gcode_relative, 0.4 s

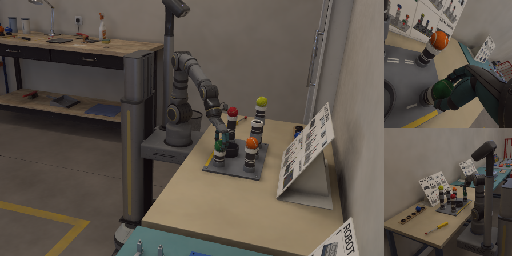R 339 -329 100, 0 0 -100, 64 -77 0, 46, tips 13 8 105, 18 67 105, 3 66 106. Base. Camera 585 -1716 701, -24 90 -36, 96 28 5

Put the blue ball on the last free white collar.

G91 G1 X-0.4 Y-0.4 Z11.8 A0.0 B0.0 C0.0 S65.0
M100 (thumb) 0.0 -6.6 0.0
M100 (index) 0.2 9.7 0.0
M100 (middle) 0.0 10.8 0.0
